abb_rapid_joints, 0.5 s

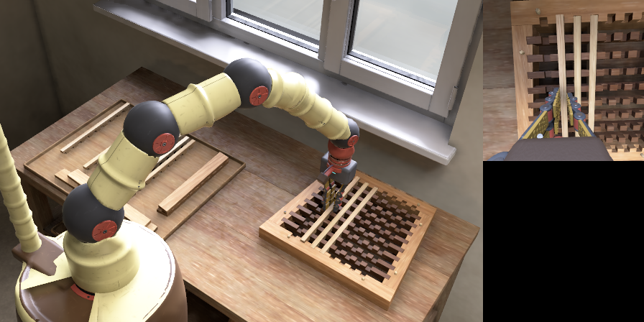R joints 22 43 29 65 0 43 -21, 674 -261 64, 0 0 -100, -3 -100 0, 13. Torso joints 259. Base. Camera -485 -761 1388, 59 43 -68, 58 -81 0
MoveAbsJ [22.1,43.2,29.2,64.8,0.3,42.6,-20.9], vmax, fine, tool0;
g_MoveTo 13.2;
Set_torso [259.2];
Set_base [0.0,0.0,0.0];

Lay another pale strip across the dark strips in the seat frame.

g_MoveTo 28.2;
Set_base [0.1,-0.1,0.0];
